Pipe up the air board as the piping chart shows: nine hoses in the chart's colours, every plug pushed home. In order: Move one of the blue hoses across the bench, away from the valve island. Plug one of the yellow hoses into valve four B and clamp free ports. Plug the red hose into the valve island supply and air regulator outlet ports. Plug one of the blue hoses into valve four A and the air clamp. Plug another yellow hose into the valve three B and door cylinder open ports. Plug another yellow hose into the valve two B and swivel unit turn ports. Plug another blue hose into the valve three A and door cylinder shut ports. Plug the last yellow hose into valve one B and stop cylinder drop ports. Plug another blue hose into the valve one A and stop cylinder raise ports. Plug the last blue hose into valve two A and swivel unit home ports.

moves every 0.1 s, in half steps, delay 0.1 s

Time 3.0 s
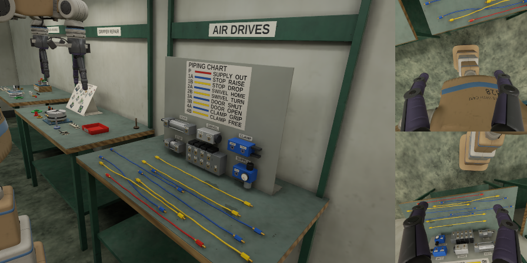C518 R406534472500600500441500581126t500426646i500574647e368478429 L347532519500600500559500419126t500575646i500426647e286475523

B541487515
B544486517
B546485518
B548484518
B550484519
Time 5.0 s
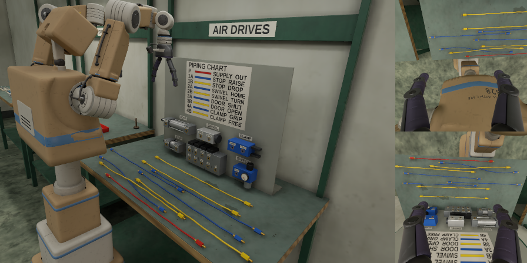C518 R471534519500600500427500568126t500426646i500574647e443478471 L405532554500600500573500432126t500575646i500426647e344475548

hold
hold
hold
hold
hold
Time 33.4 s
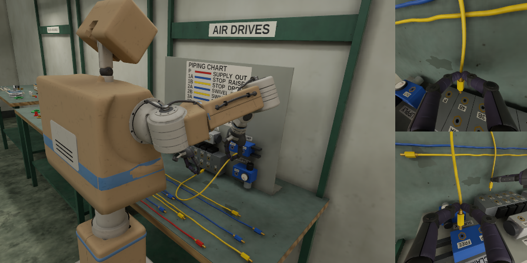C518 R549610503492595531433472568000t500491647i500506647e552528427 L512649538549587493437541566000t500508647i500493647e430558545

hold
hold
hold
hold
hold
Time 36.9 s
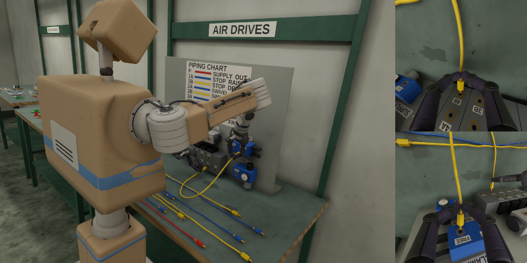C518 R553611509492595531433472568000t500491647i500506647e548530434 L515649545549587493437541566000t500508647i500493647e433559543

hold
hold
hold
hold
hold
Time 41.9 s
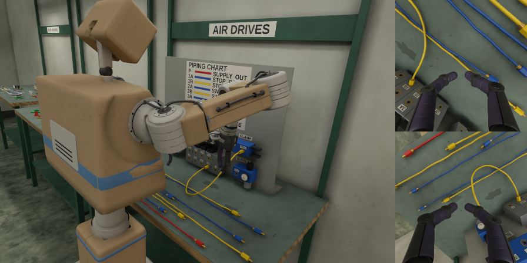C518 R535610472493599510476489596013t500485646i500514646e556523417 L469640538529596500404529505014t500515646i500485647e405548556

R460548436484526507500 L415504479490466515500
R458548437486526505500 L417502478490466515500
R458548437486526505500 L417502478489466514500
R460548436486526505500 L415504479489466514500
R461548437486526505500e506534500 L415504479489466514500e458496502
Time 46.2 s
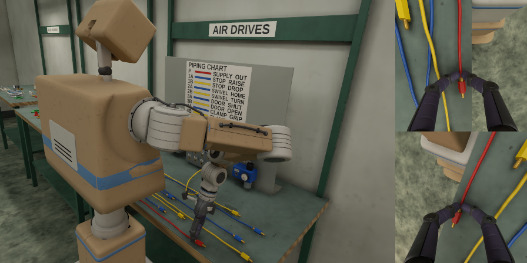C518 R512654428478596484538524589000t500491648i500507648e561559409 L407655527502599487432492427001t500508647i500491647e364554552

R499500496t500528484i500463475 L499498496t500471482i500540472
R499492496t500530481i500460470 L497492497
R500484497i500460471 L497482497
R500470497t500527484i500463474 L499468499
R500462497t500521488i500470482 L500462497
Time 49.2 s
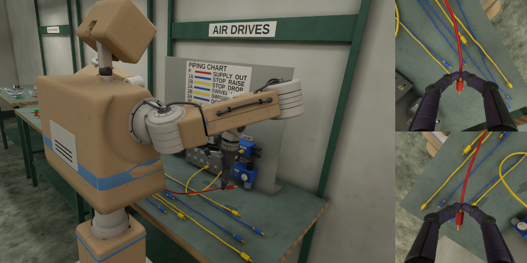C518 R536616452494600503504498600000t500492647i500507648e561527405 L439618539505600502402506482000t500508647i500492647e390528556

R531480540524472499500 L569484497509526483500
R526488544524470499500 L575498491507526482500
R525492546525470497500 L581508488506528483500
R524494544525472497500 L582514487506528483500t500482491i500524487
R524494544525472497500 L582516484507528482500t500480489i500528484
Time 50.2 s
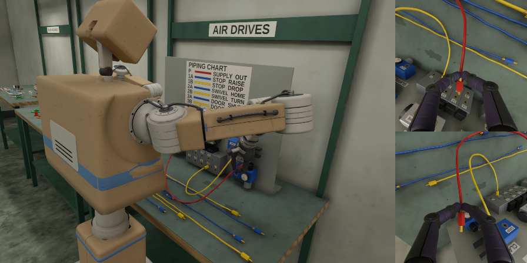C518 R551611478484590542452456576000t500493647i500507648e564533396 L484620534537593504412534535000t500507647i500493647e412534554

R515508544525474497500t500522488i500469481 L582520487507528482500e543526486
R505522542523476497500t500523487i500467479 L578524488507526482500
R495538544520480497500t500525485i500464476 L574532490507522485500
R482556548514486497500t500527483i500461472 L567544491504518487500
R475570552507492499500t500529482i500460471 L558556494503512492500
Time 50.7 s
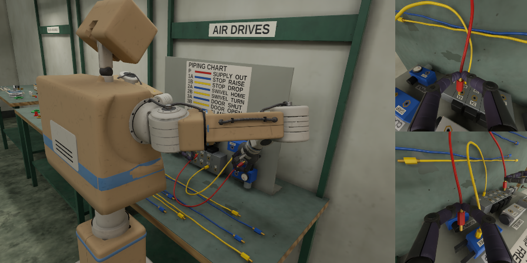C518 R554617490475581554437445555000t500493647i500506647e565540399 L506628531549587500428541555000t500507647i500493647e423542550

R468578556t500526483 L551568498503506494500
R465580559e475550575 L547574499501502496500
R465572556e471548573 L540568498
R467564549e468546562 L533562496
R476544535501502499500e474536545 L521544499
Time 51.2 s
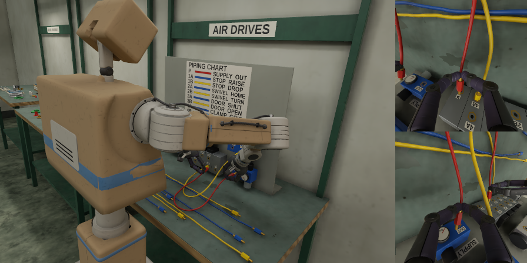C518 R547637505474580554436444552000t500495646i500506647e560553415 L519645530552585498432543559000t500507647i500493647e434556542

R483528522 L513528499
R491510508 L504510499
Rt500521487i500467478 Lt500476486i500531480
R496498499t500515492i500475486 Lt500482491i500523487
Rt500513494i500479489 Lt500485492i500519490
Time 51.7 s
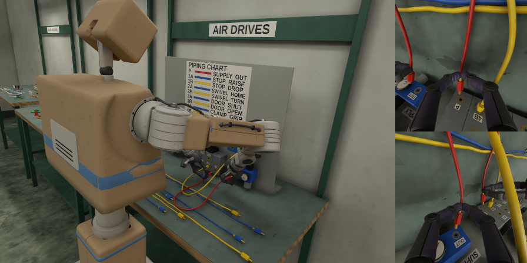C518 R544642509474580555436444552000t500495646i500506647e557558421 L522650530552585498432543559000t500508647i500493647e438561538

hold
hold
R496496499 L494498500
L493498501
hold
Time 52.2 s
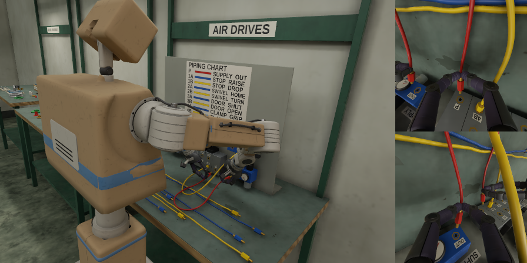C518 R544642509475580555436444552000t500495646i500506648e557558421 L522651530552585498432543559000t500508647i500493647e438561538

hold
hold
hold
hold
hold
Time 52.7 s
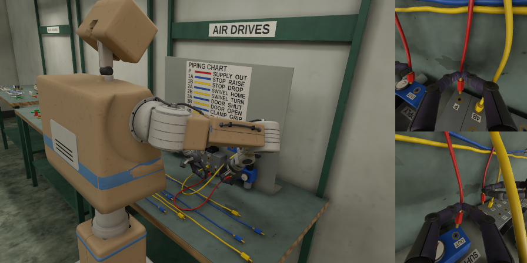C518 R544642509475580555436444552000t500495646i500506648e557558421 L522651530552585498432543559000t500508647i500493647e437561538

hold
hold
hold
R504496507 L504496504
R511496514 L510494510
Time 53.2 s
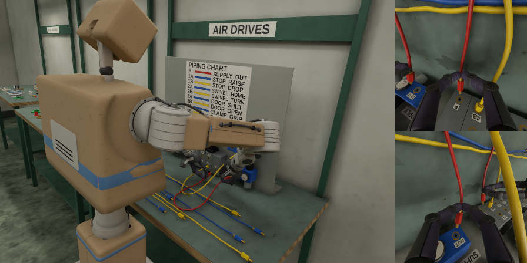C518 R544642509475580555436444552000t500495646i500506648e557558421 L522651530552585498432543559000t500508647i500493647e437561538

R517498520 L513494516
R517498520 L514494517
R514496514 L510496513
R507496507 L504496507
hold
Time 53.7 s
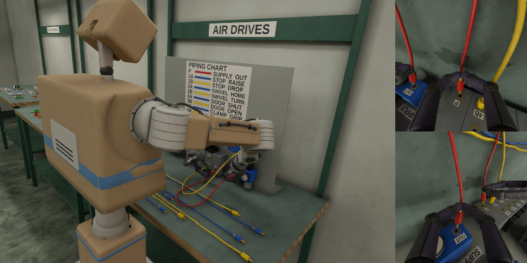C518 R548642514474580555436444552000t500495646i500506648e554559426 L525650534552585498432543559000t500508647i500493647e440562536

hold
hold
hold
R500496503 L501496504
R504498507 L504496507
R507498510 L506496509
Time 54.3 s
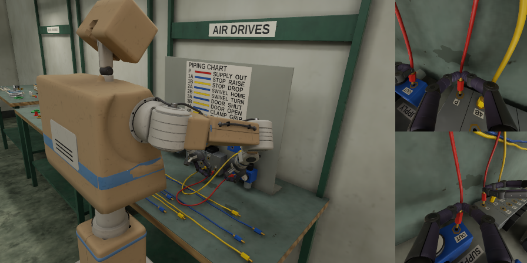C518 R549642515475580555436444552000t500495646i500506648e553559427 L526650535552585498432543559000t500508647i500493647e440562535

R506498509 L506498509
R504496507 L504498507
R503496503 L501496504
R504490496 L497488503
R507482487t500514493i500476487 L496480504t500483492i500522489
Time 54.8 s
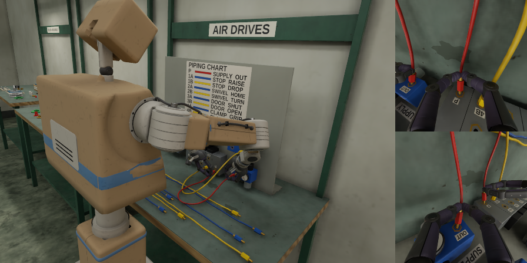C518 R551642517474580555436444552000t500495646i500506648e551560430 L528650537552585498432543559000t500508647i500493647e442563533

R511476486 L494476506t500481490i500525486
R514476489t500517491i500473484 L499476507t500478488i500529483
R516482499t500520489i500469480 L503482511t500476486i500532480
R515488507t500522487i500466477 L508488514t500473484i500535476
R511496511t500524485i500463474 L511492517t500471482i500538473
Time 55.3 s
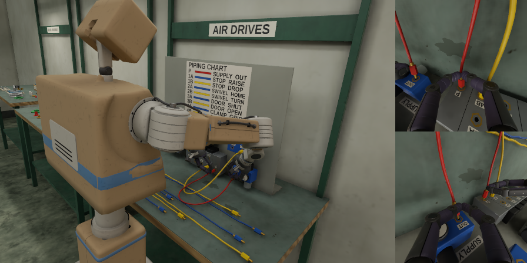C518 R554638514475580555436444552000t500496646i500506648e553557427 L527646537552585498432543559000t500508647i500493647e441560535

R508498511t500526483i500460470 L511494517
R508498511 L514494520
R510498510t500513493i500477487 L515494524
R507498507i500476486 L514494523
Rt500514493i500475486
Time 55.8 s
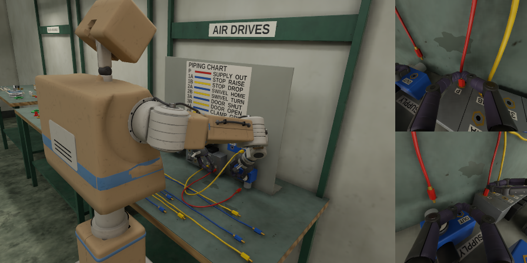C518 R557638518474580555436444552000t500496645i500506648e550558432 L530646540551586496432543559000t500507647i500494646e445561531

Rt500512494i500478488
Rt500507496i500485492
Rt500503498i500492496
Rt500499499i500497498
Rt500501499i500496498
Ri500495497
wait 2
R497498497
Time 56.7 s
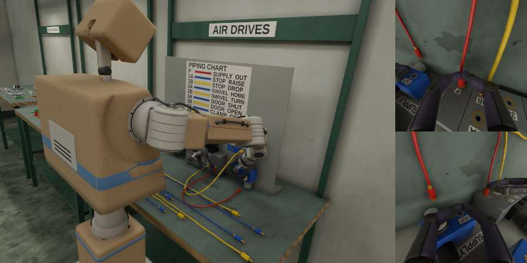C518 R557638518475580555436444552000t500493645i500506647e549559433 L530647540551586496432543559000t500507647i500494646e445562530

R494498494
R489498489
R485498481
R478498477t500502499i500496498
R472500477
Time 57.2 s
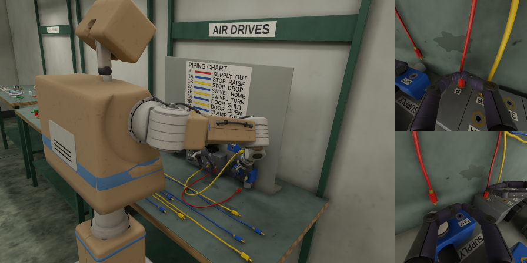C518 R555639515475580555436444552000t500493645i500507647e551558430 L530647540551586496432543559000t500508647i500494646e445562530

R465504478
R461510480
R462510484
R466510485t500501499
R475508491
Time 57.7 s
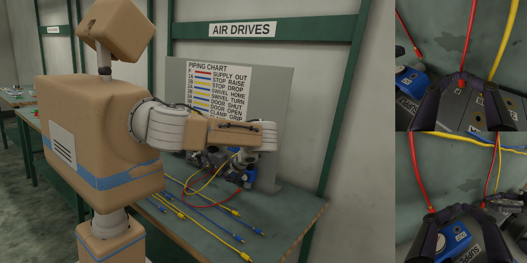C518 R547641510475580555436444552000t500494645i500507647e556558423 L530647540551586496432543559000t500508647i500494646e445562530

R483504494
R492500497
Re500494500
hold
hold
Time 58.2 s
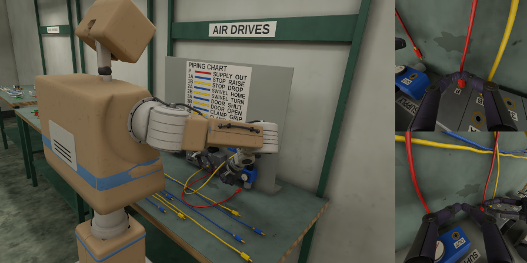C518 R544642509475580555436444552000t500493645i500507647e556559421 L530647540551586496432543559000t500508647i500494646e445562530

R500500497497500497500
R504500493494500494500t500498500i500500499
R509502489489498489500t500492500i500507500
R512506483485496484500t500489501i500511501
R514510478480496480500i500510501
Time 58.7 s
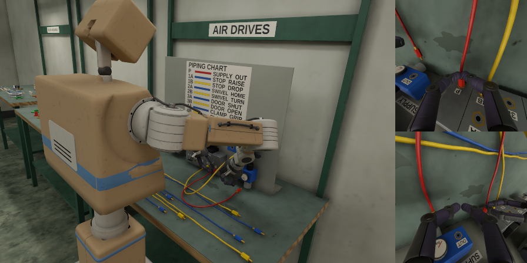C518 R545643507479584550432450554004t500489645i500509646e556557423 L530647540551586496432543559000t500508647i500493646e445562530

R517510475476498476500t500496500i500506500
R519510473475496474500i500502500
R519510473473496476500t500501500i500500499
R516510476476498479500i500499500
R514506480480498480500
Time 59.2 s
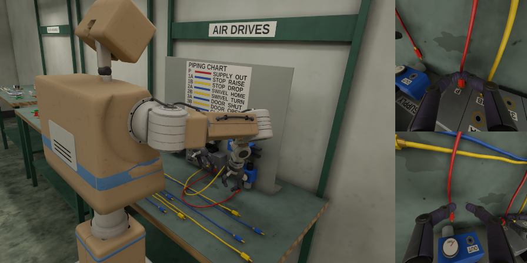C518 R551647500495595532423476559017t500483645i500517647e552552430 L530647540551586496432543559000t500508647i500493646e445562530

R510504485485498484500t500501500i500499500
R504502490490498490500
R501502496t500501501i500499500
hold
R499498499t500501500
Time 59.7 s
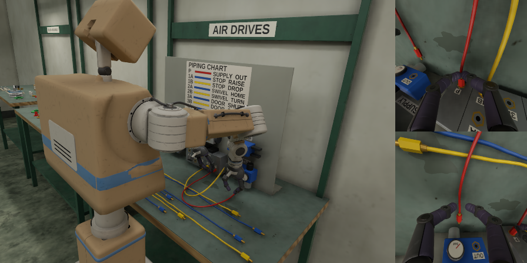C518 R553648497504597523421489560015t500484646i500516647e549551435 L530647540551586496432543559000t500508647i500493646e445562530

hold
hold
R508504511
R518510524
R522516531
R524516533500502497500
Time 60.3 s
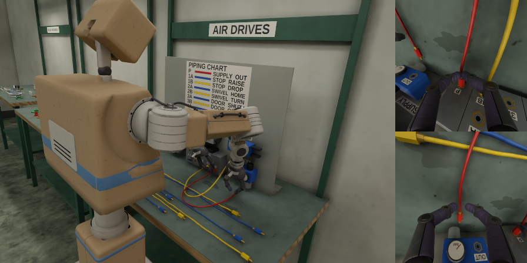C518 R555650501504597523421489560014t500485646i500515647e547552437 L530647540551586496432543559000t500508647i500493646e445562530

R518516524
R513514519
R506512509
R501508504t500504500i500495500
R499506501
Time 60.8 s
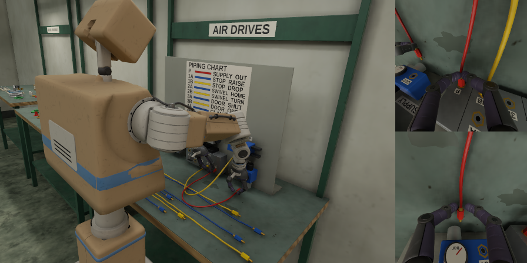C518 R559654506505597522421490560014t500485646i500515647e539559444 L530647540551586496432543559000t500508647i500493646e445562530

R500504500t500504500i500494500
R500502500t500504500i500494499
R499502499t500504501i500494500
Ri500494500 L508492514
Rt500505500i500493499
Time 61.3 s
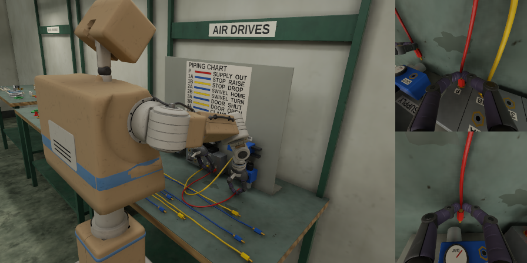C518 R559655506505597523421490560003t500490646i500510647e537560444 L530647540551586496432543559000t500508647i500493646e445562530

Rt500506500i500494499
Rt500512494i500482491
R497504500t500522488i500467480
Rt500530481i500456469
R497498500i500458470
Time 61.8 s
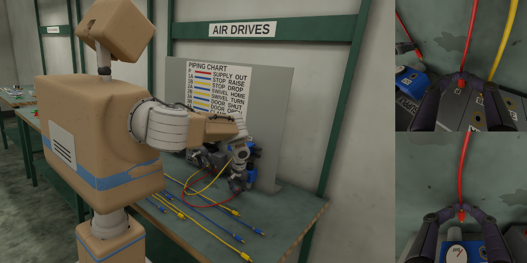C518 R559654506505597522421490561000t500492647i500508648e537560444 L530647540551586496432543559000t500508647i500493646e445562530

R496492499t500529482
R497484500
R499476499t500527484i500461474
R499482499t500521488i500469481
Rt500515492i500477488
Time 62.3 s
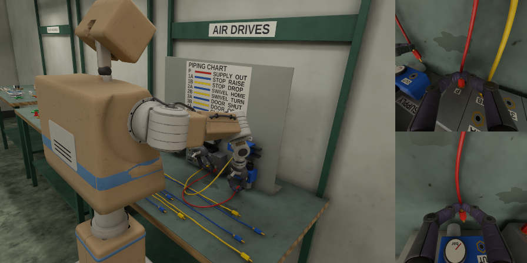C518 R559652506505597523421490560000t500492647i500508648e539558444 L530647540551586496432543559000t500508647i500493646e445562530

R499496499
hold
hold
hold
hold
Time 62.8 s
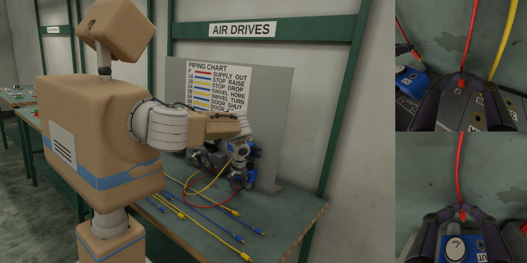C518 R559651506505597523421490560000t500491647i500508648e539557443 L530647540551586496432543559000t500508647i500493646e445562530

hold
R494496497503500503500
R489494494506502509500
R482488490511506514500
R475482488515508519500
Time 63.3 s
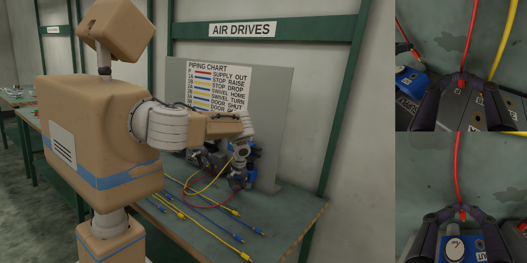C518 R557651505502597525422486561000t500491647i500508648e541556442 L530647540551586496432543559000t500508647i500493646e445562530

R472476488520508523500t500518492i500475487
R472474494521510527500t500520490i500471484
R475472500524510530500t500523488i500468481
R479472504524510530500t500525486i500465477
R482474504522510526500t500527484i500462474
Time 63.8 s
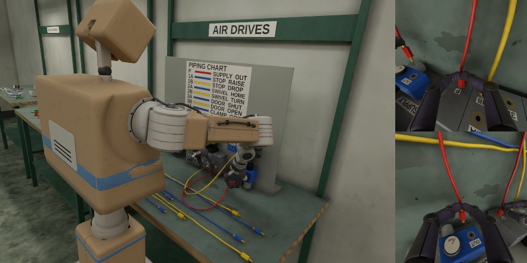C518 R551645505485589542433459562000t500492647i500507648e554556427 L530647540551586496432543559000t500508647i500493646e445562530

R484476504520508523500t500529482i500459470
R489482503514506517500t500527484i500462474
R493488501508504511500t500522488i500469481
R496492501t500516492i500478488
R497496500501500501500
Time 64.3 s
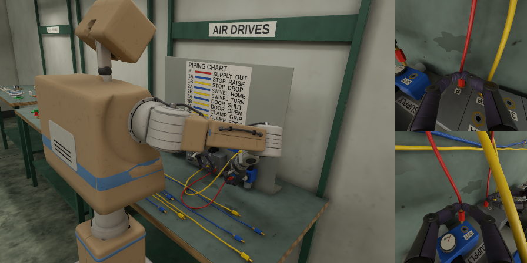C518 R548640506475580554445442560000t500492647i500506648e558559418 L530647540551586496432543559000t500508647i500493646e445562530

hold
hold
Rt500514493
hold
hold
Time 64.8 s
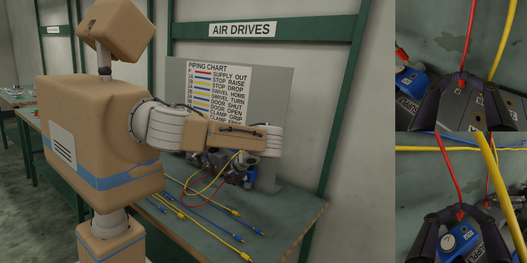C518 R548640506474580554445442560000t500494646i500506647e558560417 L530647540551586496432543559000t500508647i500493646e445562530

hold
hold
hold
hold
hold
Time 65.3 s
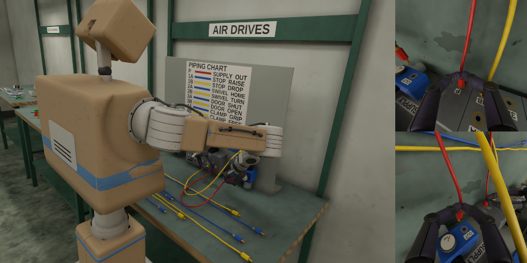C518 R548640506474580554445442560000t500494646i500506647e558560417 L530647540551586496432543559000t500508647i500493647e445562530

hold
R503494509
R507488518
R508486526
R510486527
R508488520
R504490513
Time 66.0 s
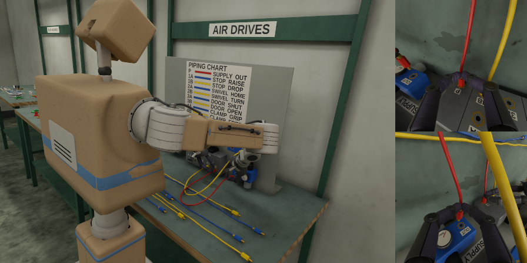C518 R549638510474580554445442560000t500494646i500506647e556559422 L530647540551586496432543559000t500508647i500493647e445562530

R500494506
hold
hold
hold
R501498504
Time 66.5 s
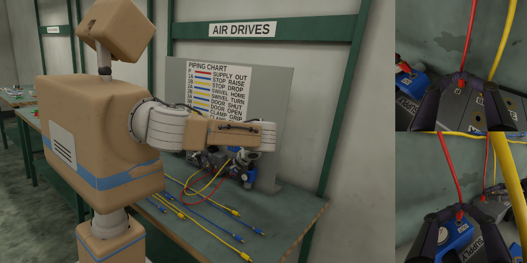C518 R550637512474580554445442560000t500494646i500506647e555558424 L530647540551586496432543559000t500508647i500493647e445562530

R506498509
R507498510
R507498510
R506498509
R503498506
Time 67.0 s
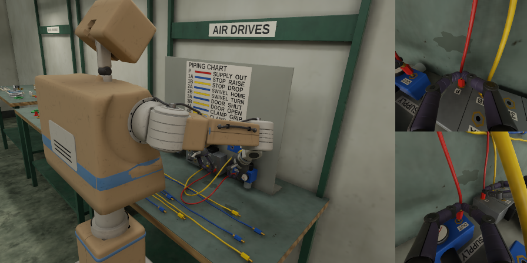C518 R552637514474580554445442560000t500494646i500506647e554558426 L530647540551586496432543559000t500508647i500493647e445562530

R503498503
R506502500t500515492i500477487
R507504499t500518491i500473484
R508504500t500520489i500470481
R508500506t500523487i500467478
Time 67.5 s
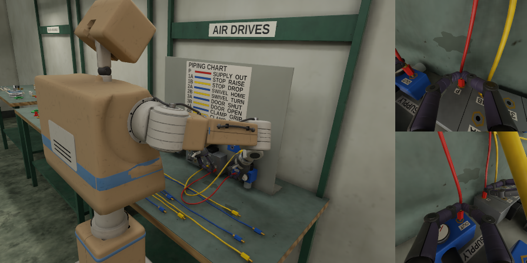C518 R553638514474580554445442560000t500494646i500506647e553559428 L530647540551586496432543559000t500508647i500493647e445562530

R511496511t500525485i500464474
R514496514t500527483i500461471
R515496516
R517496517
R518494519
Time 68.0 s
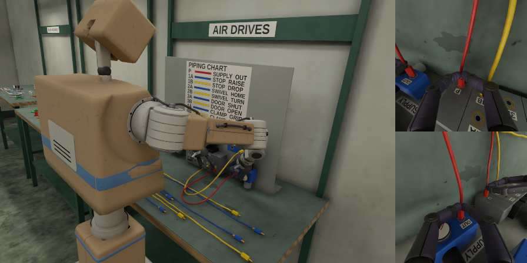C518 R555639516473580554445442560000t500494646i500505647e550560431 L530647540551586496432543559000t500508647i500493647e445562530

R517494517
hold
hold
hold
hold
R513496510
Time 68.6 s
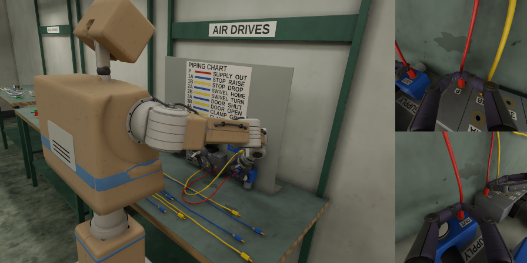C518 R556639517473580553445442560000t500494646i500505647e547560434 L530646540551586497432543559000t500508647i500493647e445562530

Rt500526483i500462472 Li500537474
R511496509t500519489i500471481 L508494514t500479487i500528482
R508496509t500503496i500492493 L508494511t500495495i500509494
R506496506t500492500i500508499 L506494509t500506499i500494500
R504496504t500491501i500510500 L501496504t500507499i500492500
R497498500t500490502i500513502 L497498500t500507501i500490502
R494496497t500493501i500514503 L492496494t500504501i500489503
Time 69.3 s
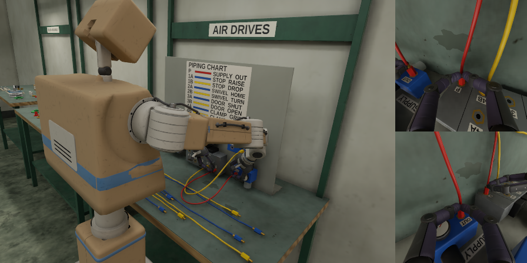C518 R556639517474580554445442560000t500489645i500505643e549560433 L530646541552585498432543559003t500512645i500493644e445561531

R493490496t500498500i500514504 L486488494i500493502
R494486491t500501500i500513504 L480478494t500499500i500499500
R495478477i500501501 L470466495499498501500i500502500
R493472465i500496500 L463460494497494503500e477464531
R489464449i500494499 L459464495496486504500
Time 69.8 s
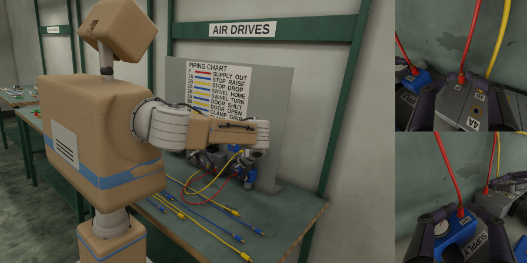C518 R556637516475580554445442560020t500484646i500521648e553558428 L527643540552585499431543558015t500515646i500484647e440558537

R485458436 L458472497494480506500
R488446428 L458484499494476508500
R494438425499500501500 L458492499493474510500
R505432431497504503500e522456434 L456498498491472511500
R512432441494510503500 L456500498490472510500
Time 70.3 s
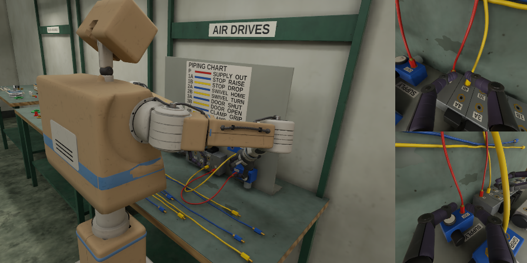C518 R554626500476580555445442560014t500484646i500515647e562552409 L517638540547588504420541543013t500515646i500485647e434552543

R512444452490516504500 L455500499491472508500
R510462459486524505500 L455500499493470510500
R505486465483530505500 L456500501493472510500
R503504463483532505500 L458500499493472510500
R502516465483534505500 L456500501493472510500
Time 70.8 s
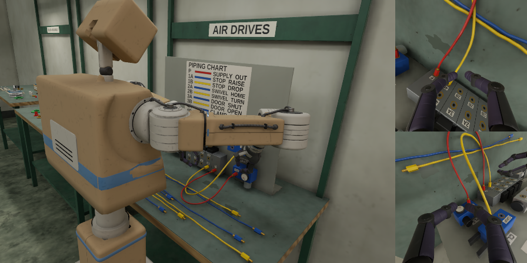C518 R558615487482584551459446573014t500484646i500515647e565544398 L506638540538592508409537518013t500515646i500485647e430552546

R500524463483534505500 L456498501493472510500
R499528462482534504500 L455500499490472510500
R498528463482534504500 L456502501490472510500e497496503
R499528465483534505500 L458502499493472510500
R500528463483534505500 L458502499493470510500
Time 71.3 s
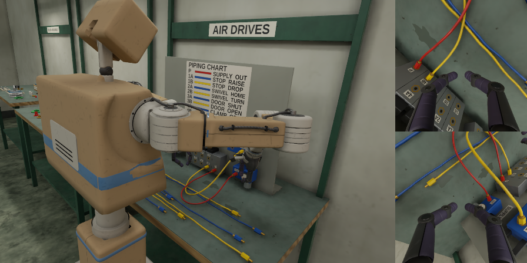C518 R559622478493591542486458589014t500484646i500515647e565545396 L495639540528595509405529492013t500515646i500485647e427552548

R499528462482534504500 L456504498493470510500
R499530462482534504500 L456504501493472510500
R499530462482534504500e498502516 L456504501493472510500
R500528463482534504500 L458506499493472510500
R500528463482536504500 L456506501493472510500
